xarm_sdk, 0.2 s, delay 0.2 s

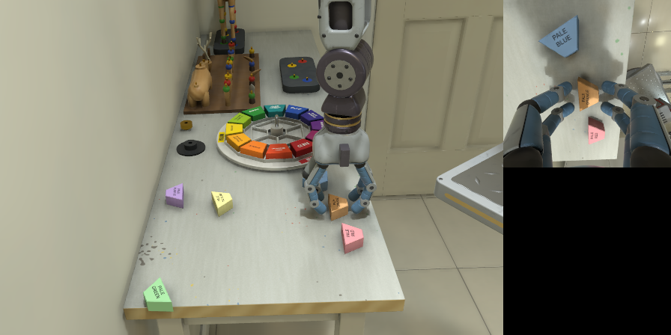R 522 183 28, 0 0 -100, -59 -81 0, 43, tips 19 -29 147, 18 29 147, -18 29 146, -18 -29 146. Base. Camera 14 685 550, 71 -45 -54, -56 -83 -5
arm.set_servo_cartesian([522.2, 182.7, 27.6, 179.9, 0.3, -36.2])
arm.set_gripper_position(288)
arm.move_thumb(18.6, -29.4, 146.8)
arm.move_index(18.4, 29.3, 146.5)
arm.move_middle(-18.4, 29.3, 146.4)
arm.move_ring(-18.4, -28.9, 146.3)
base.move(0.0, 0.0, 0.0)

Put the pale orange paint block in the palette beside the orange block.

arm.set_servo_cartesian([522.5, 182.9, 21.1, 180.0, 0.3, -36.1])
arm.set_gripper_position(289)
arm.move_thumb(18.6, -29.0, 147.3)
arm.move_index(18.4, 29.0, 146.5)
arm.move_middle(-18.4, 28.9, 146.4)
arm.move_ring(-18.4, -28.7, 146.6)
